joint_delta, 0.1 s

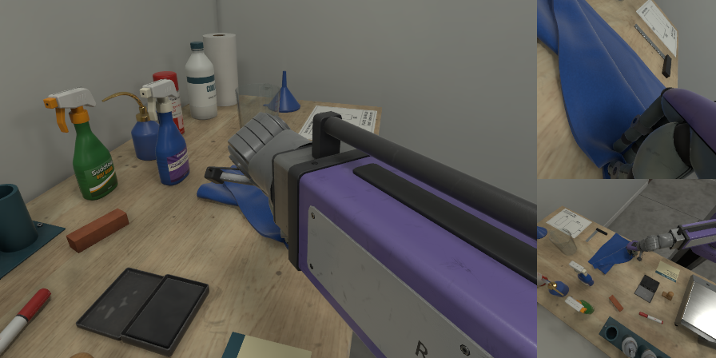R joints 45 87 26 -32 -69 53, 391 -466 21, -11 3 -99, -7 -100 -2, 5, tips 14 31 123, 21 53 121, 4 49 123, -13 49 119, -28 54 107. Torso joints 650. Camera 278 4 405, 27 -82 -50, -95 -31 -1

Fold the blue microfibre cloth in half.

R525536519529445493496t501503499i500498500m500499499r500500500l500497500
